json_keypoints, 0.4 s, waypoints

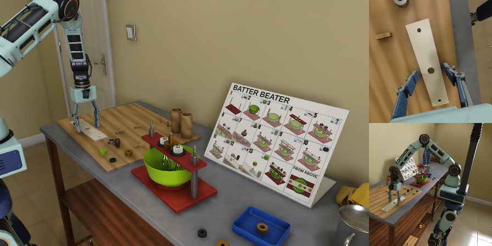R 454 286 32, -1 0 -100, -100 4 1, 78. Base. Camera -59 -905 559, 63 67 -39, 73 -68 0
{"arm": {"points": [455.4, 285.7, 151.8, 503.3, 284.3, 31.4, 405.5, 287.9, 32.2]}, "base": [0.0, 0.0, 0.000]}

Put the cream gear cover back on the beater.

{"arm": {"points": [455.5, 285.7, 150.1, 483.5, 285.1, 29.9, 425.7, 287.3, 30.3]}, "base": [-0.1, -0.2, 0.000]}
